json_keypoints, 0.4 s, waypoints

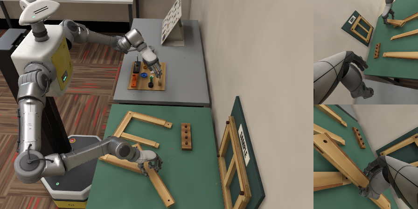R 609 -450 65, 19 -23 -95, 86 52 5, 36, tips 14 24 134, 26 75 136, 6 76 135, -11 46 60. L 596 113 218, 30 8 -95, -62 77 -14, 64, tips 12 -11 134, 26 -91 136, 7 -90 135, -11 -43 71. Base. Camera 656 -1122 1137, -3 72 -69, 100 4 1
{"right": {"points": [586.0, -423.0, 179.5, 585.2, -464.5, 63.6, 632.8, -435.8, 66.3], "thumb": [14.1, 23.6, 134.2], "index": [25.8, 75.3, 135.5], "middle": [6.3, 75.5, 135.4], "ring": [-11.0, 46.4, 60.0]}, "left": {"points": [560.3, 104.2, 332.3, 570.6, 145.5, 212.5, 622.4, 81.0, 223.9], "thumb": [12.1, -10.9, 133.7], "index": [25.6, -90.8, 135.6], "middle": [6.9, -90.5, 135.2], "ring": [-10.6, -43.4, 70.9]}, "base": [0.0, 0.0, 0.000]}

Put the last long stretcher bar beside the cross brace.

{"right": {"points": [638.0, -328.2, 178.9, 627.4, -365.3, 63.5, 667.6, -361.8, 65.7], "thumb": [15.2, 34.9, 132.1], "index": [24.9, 69.8, 134.4], "middle": [6.4, 69.2, 133.5], "ring": [-11.0, 45.6, 60.6]}, "left": {"points": [560.4, 104.7, 332.1, 570.8, 145.6, 212.4, 622.4, 81.5, 223.7], "thumb": [11.8, -11.0, 133.7], "index": [25.6, -91.0, 135.6], "middle": [6.9, -90.6, 135.3], "ring": [-10.6, -43.5, 70.7]}, "base": [0.0, -0.1, 0.000]}
